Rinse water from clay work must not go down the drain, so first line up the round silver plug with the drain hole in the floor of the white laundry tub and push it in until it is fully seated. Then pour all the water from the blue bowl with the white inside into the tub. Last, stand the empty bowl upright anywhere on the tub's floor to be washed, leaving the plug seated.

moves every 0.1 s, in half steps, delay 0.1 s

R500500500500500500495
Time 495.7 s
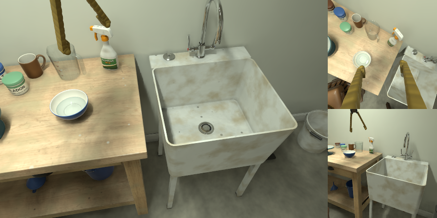C548 R436603421500596527571481568140

R504502506500502500500
R509508514502504502481
R519518531504510502500
R532530549506518504463
R540542567506522504500
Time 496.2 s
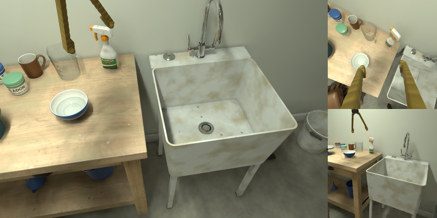C548 R440607428500596529576481562129

R547546574508526504460
R551548578510526506467
R553548580510526506463
R553550578510526504500
R555552576510524504471
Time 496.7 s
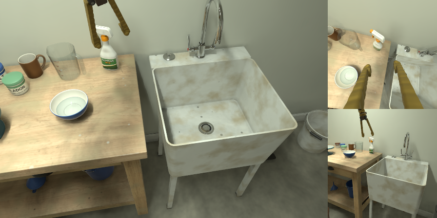C548 R454620448503594534589482541084

R557550574512522506500
R557552574512520506482
R559552572510520506500
R561554570510518506495
R563554568512516506500
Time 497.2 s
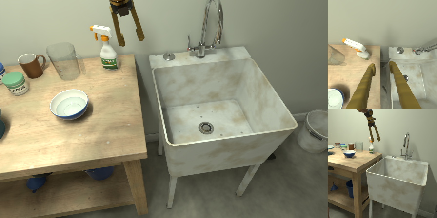C548 R470634468504591541596486523053

R564554566512516506500
R562556564510514506500
R564556562510512506500
R566556560512510506500
R566556560512510508503
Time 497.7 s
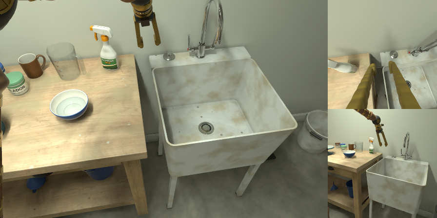C548 R487649485503588548599491510053

R568558560512510508500
R566558560510510506500
R562558558510510506500
R554558558510508506503
R540560555510506506496
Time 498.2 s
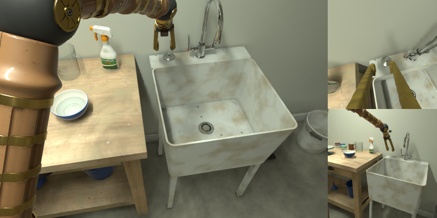C548 R504665501501584554600498501056

R524562551508504504500
R511550540
R503534526504502500505
R501516514
hold
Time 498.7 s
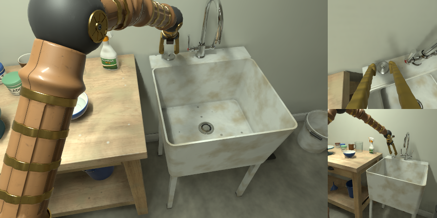C548 R508677510501582557600500499051

hold
hold
R500500500
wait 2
R500500500500500502495
R500506502
R500512506500500500485
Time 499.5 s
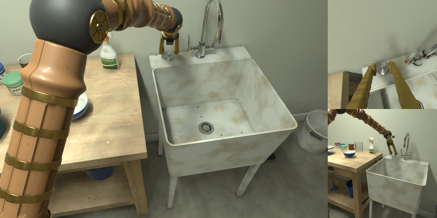C548 R508677510501582557600500499051

R500518510
R502520512500500500484
R502518510
R500514508
R500508504
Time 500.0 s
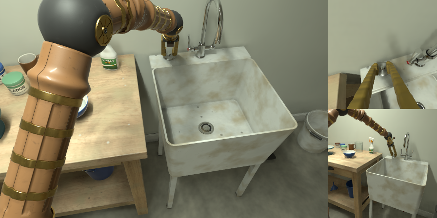C548 R508682513500582557600500499031

hold
hold
R500500500500500500469
hold
hold
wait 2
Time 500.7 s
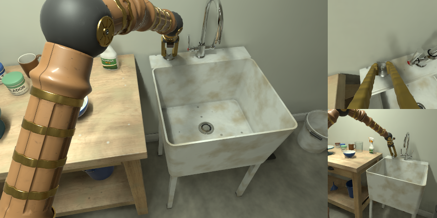C548 R508683513501582557600500499025

hold
hold
hold
hold
hold
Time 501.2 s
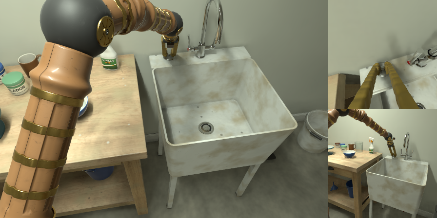C548 R508683513500582557600500499019

R500488492
R499476482500498500500
R501456466
R502446452500496500500
R506450440
R511470430498496500500
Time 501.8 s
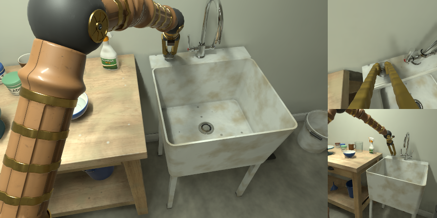C548 R508674505500581558600500501019

R521492415498494500500
R529510405498494500500
R532520401498494502500
R534526401
R537538405
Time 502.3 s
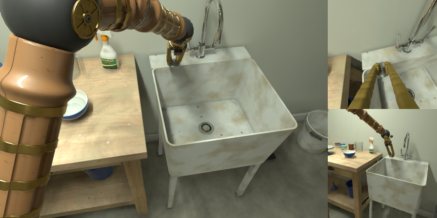C548 R515674480497581558600500505019

R539554413496502500500
R541570428496506500500
R542580442498512498500
R543592458498516498500
R541598468498518498500
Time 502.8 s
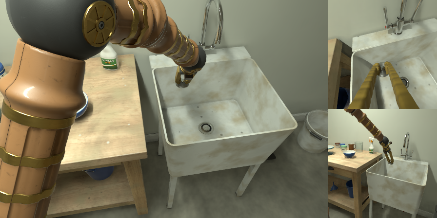C548 R526692461500581558600500499019

R539600475498518500500
R541598476500520498500
R541600478500520498500
R541600476500520498500
R539590479500518498500
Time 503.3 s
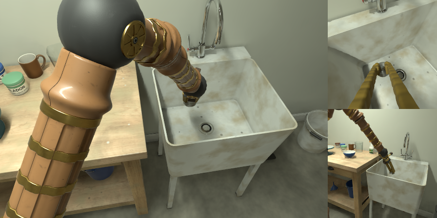C548 R536719454509582557598501483019

R533580483500516498500
R524560487500512500500
R514536491500508500500
R506516496
R502502500
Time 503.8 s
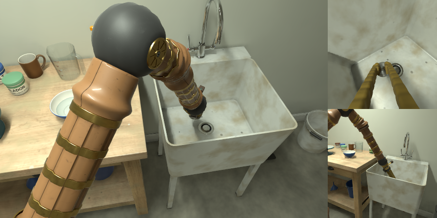C548 R543736450516582555596501472019

hold
hold
hold
hold
R508506498
R520514497
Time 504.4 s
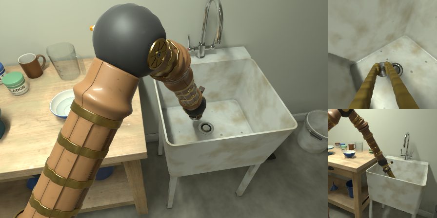C548 R544736450516582555596500472019

R536528495
R552542492
R562552492
R564552492
R550554492
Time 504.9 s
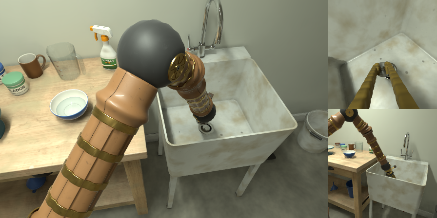C548 R557748448515582555596501472019

R532552497
R516548499
R506542500
R500530500
R500520500
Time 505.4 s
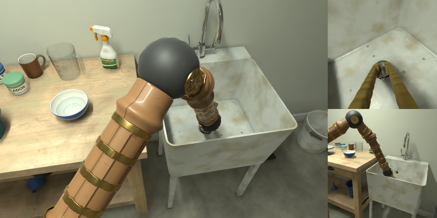C548 R561760448516582555596500472019

R500512500
R500510500
R500512500
hold
hold
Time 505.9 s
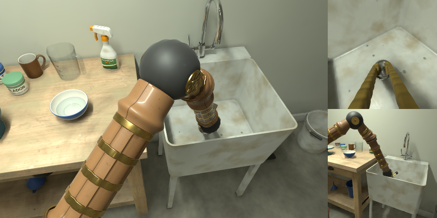C548 R561760448516582556596500472019

R500506500
R500502500498500500521
R500500500
hold
hold
hold
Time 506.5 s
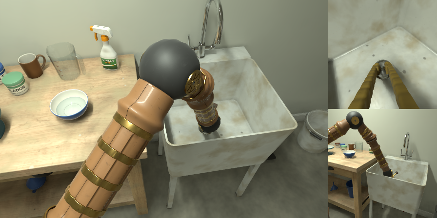C548 R561761448516582555596500472025

hold
hold
hold
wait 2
R500486500
R498470498
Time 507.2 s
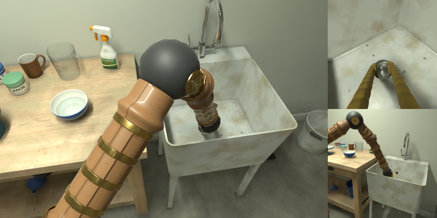C548 R561760448516582555596500472040

R492446496500498500500
R484426493500496498500
R467410485500492498500
R451410476498488498504
R445410472498484496500
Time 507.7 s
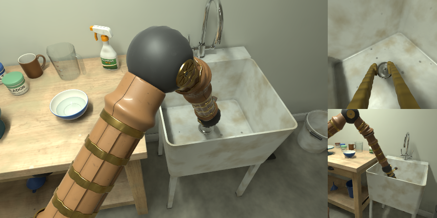C548 R556742445515582556597499476040

R443410472498484496500
R441410472498484498500
R439412472498484498500
R441412472498484498500
R441412472498484498500
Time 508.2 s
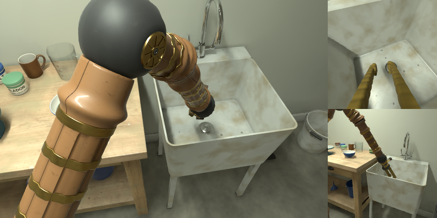C548 R541718438511582557599494490044

R441410470498484498500
R441412470498484498500
R441412472498484498500
R441412472498484498500
R437414470498482498500
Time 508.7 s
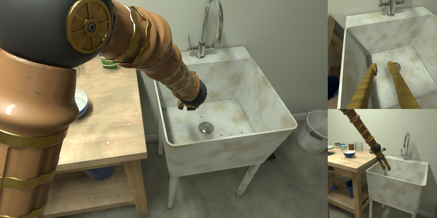C548 R525694431506582557600491503044

R433418468498482498500
R429422469500482498500
R425428465500482498505
R419436463498482498500
R415442463498482498500
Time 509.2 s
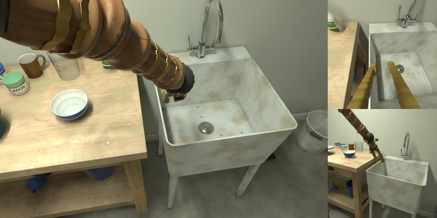C548 R506673422500582558597487519044

R411448463498482498500
R406456459498482498505
R404464459500482498505
R404470457500482498505
R400478458500482498500
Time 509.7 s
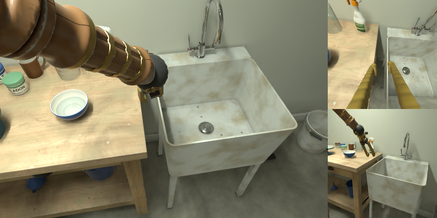C548 R482661412494582557593483533049

R400482458498482498497
R398486458498482500500
R398486456500482500500
R398488458500482500500
R398488460500482498500
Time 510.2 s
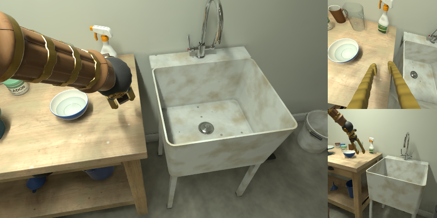C548 R454657400489582556586480547046

R397490462500482498500
R395490464500480500500
R395490468500480500500
R393492470500482500500
R391494474500482500500
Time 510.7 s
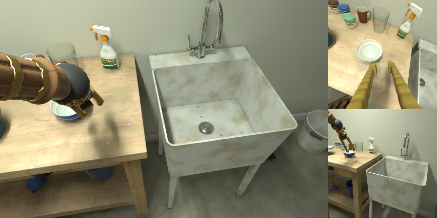C548 R427654390483583554577477560046

R393496476500480500500
R401498482500482500500
R412506489500484500500
R430522503500488500500
R450532514500490502500
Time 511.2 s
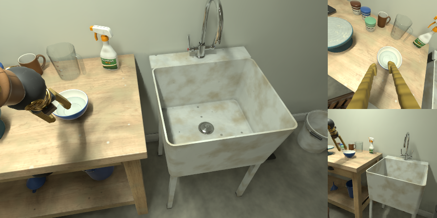C548 R401655386479583551567474570046

R471534517
R487526517500496502500
R494514510
hold
hold
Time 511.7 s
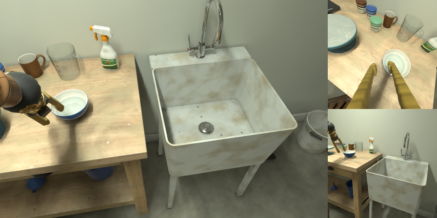C548 R395662389476583550564475572046

hold
hold
R498506506500500500503
R496514510500500500494
R493526518
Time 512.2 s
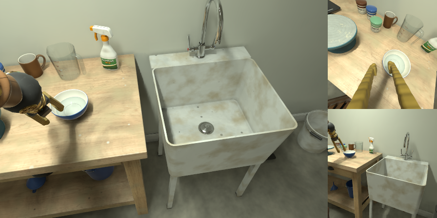C548 R395662390476583550564475572046

R491534522500500500489
R491536524
R491532520500500500487
R491524516
R494518510
